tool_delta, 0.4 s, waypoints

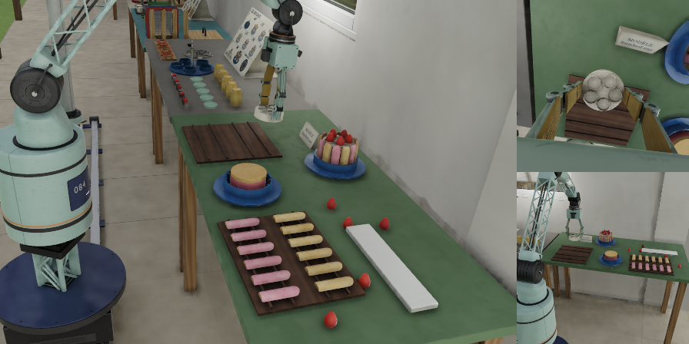R 85 634 1660, -9 100 -4, 36 0 -93, 101. Base. Camera 743, 3 47 88, 100 -7 0

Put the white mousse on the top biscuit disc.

R421634494501504510498 B500500500
